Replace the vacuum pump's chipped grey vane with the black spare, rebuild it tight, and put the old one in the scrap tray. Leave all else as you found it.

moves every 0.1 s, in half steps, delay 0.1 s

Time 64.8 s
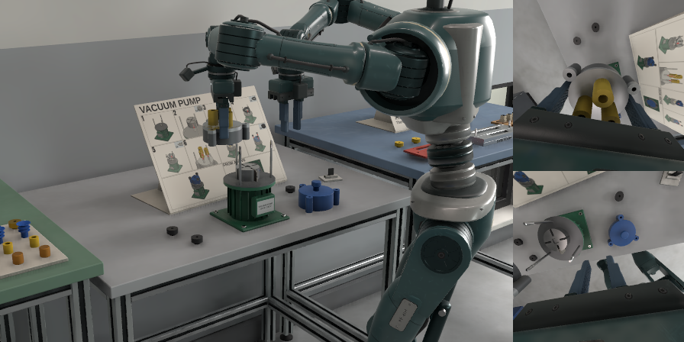C518 R521606668501600500580500560029e559535733 L480603644500600500489500599093e494541572

R424466444 L421494424e508500450
R428484447 L419494424e507502458
R437510453 L421496424e507504464
R462546473 L425504428e506510470
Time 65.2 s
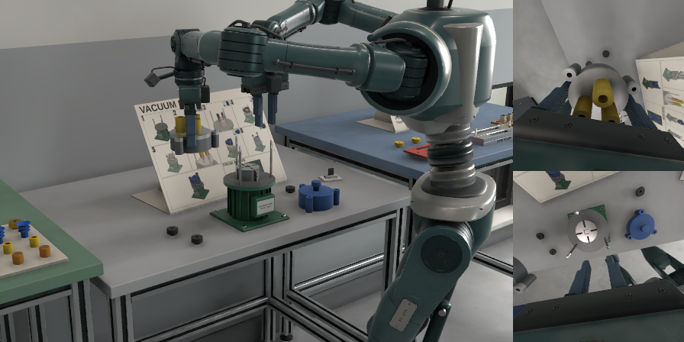C518 R505601656501600500580499560029e549535718 L463603628501600500489500599093e496543561

R489572491 L433512435e503512480
R500568502 L455526459e501512492
R502546502 L479534482
R502522502 L496522496
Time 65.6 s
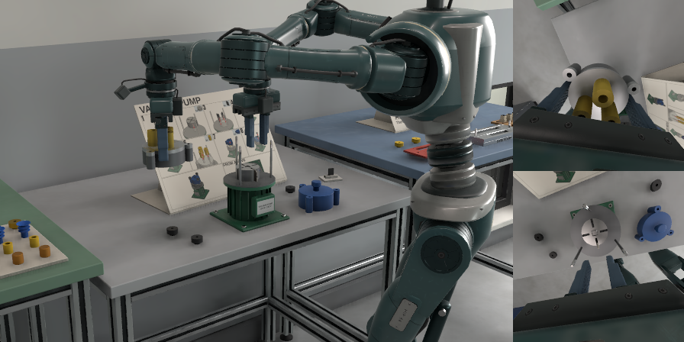C518 R501614653501600500580500560029e545541713 L451608616501600501489500599093e497546556

hold
R502500500
hold
hold
hold
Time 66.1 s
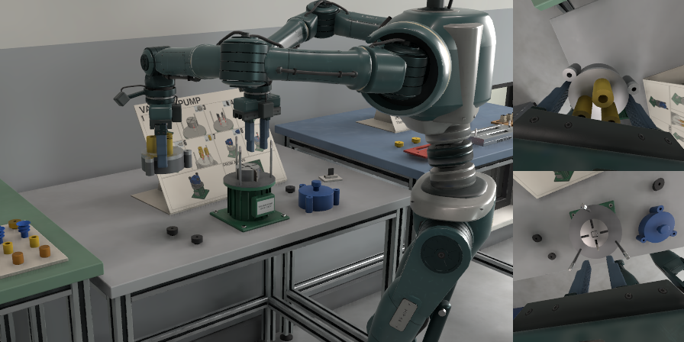C518 R502616654500600500580500560029e544543713 L450611616500600500489500599093e496547557

hold
R502498500 L502494502
R504498500 L504492502
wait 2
L500494500
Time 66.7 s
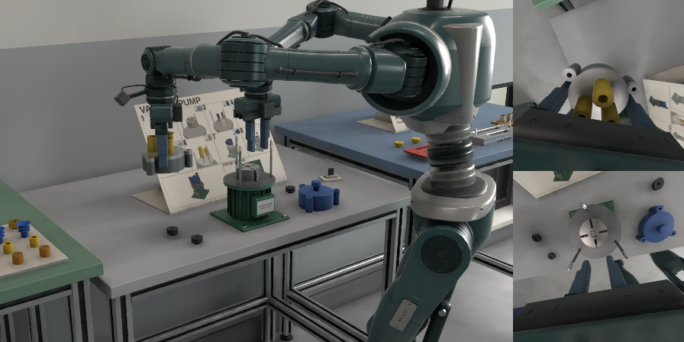C518 R502616654500600500580500560029e545543713 L451610616500600500489500599093e496547557

hold
R500512500500500500488
R500532498
R502552498
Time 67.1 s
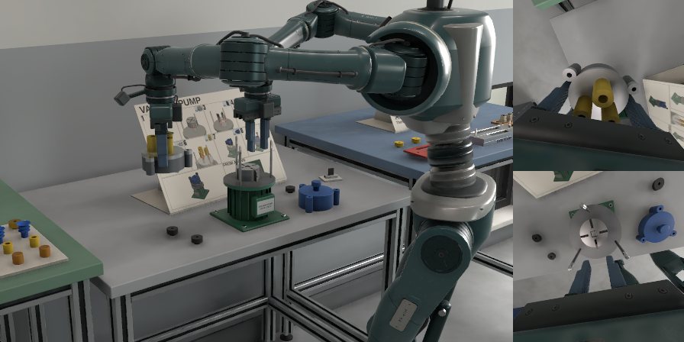C518 R502616654500600500580500560025e544543713 L451610616500600500489500599093e496547557

R502560500
R502556500
R502546500
R500528500
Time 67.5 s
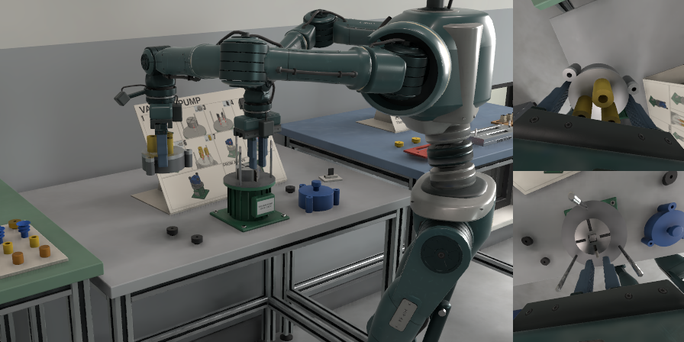C518 R502628653501600500580500560017e543550712 L451610616500600500489500599093e496547557

hold
hold
R502498500500500502482
hold
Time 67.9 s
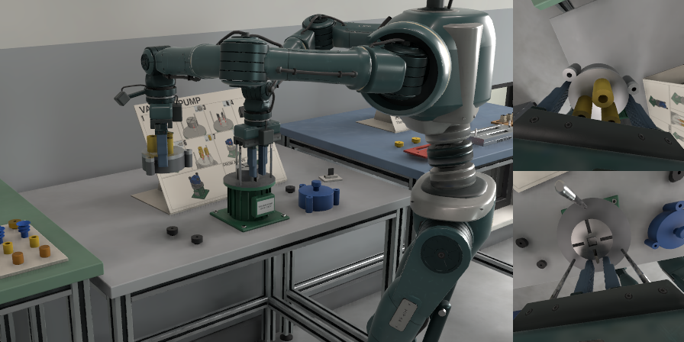C518 R502632653500600500580500560017e543552711 L451610616500600500489500599093e496547557

hold
hold
hold
hold
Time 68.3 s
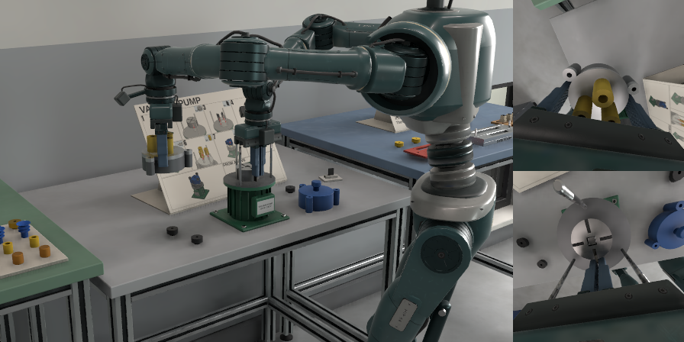C518 R502632653500600500580500560003e543552712 L451610616500600500489500599093e496547557

R500476500
R500450500
R502426500
R502414500
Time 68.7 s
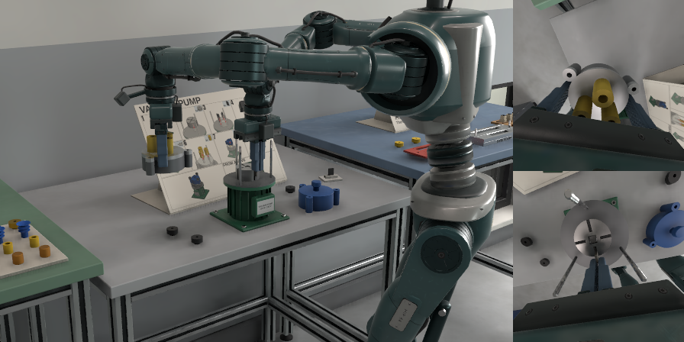C518 R502627653499600500580501560003e543549712 L451610616500600500489500599093e496547557

R502410500
R502414506
R505436536504500502500
R509458569508500507500e533462547
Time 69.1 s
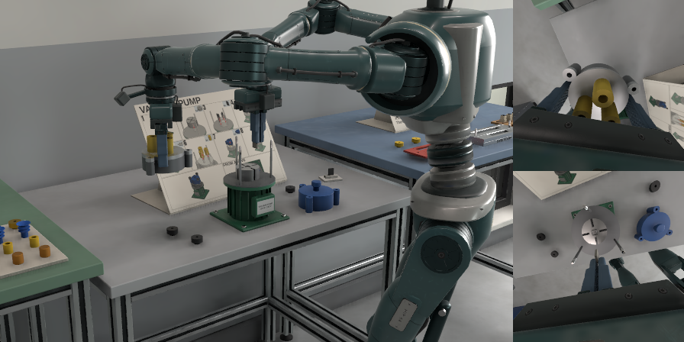C518 R502608654499600500580501560003e546539714 L451610616500600500489500599093e496547557

R511478595507498509500e544470563
R512490605507498511500
R514496609507498509500
R514496609509498509500
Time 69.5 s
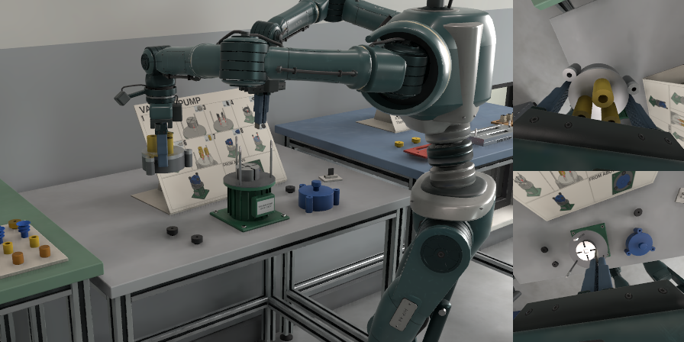C518 R504602672493600505579503561003e554533727 L451610616500600500489500599093e496547557

R512494611509498509500
R512494609509498509500
R514494607507498509500
R514494607507498509500
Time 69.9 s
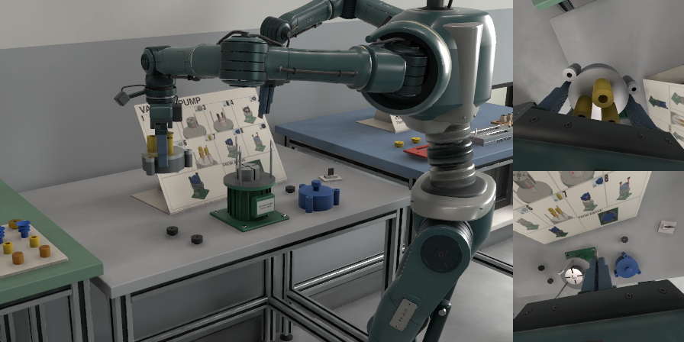C518 R506601696486598511578504563003e567533741 L451610616500600500489500599093e496547557

R514492609509498509500e569502543
R512492609509498509500e567502537
R512494607509498509500e570508535
R512494609509498511500e568512531
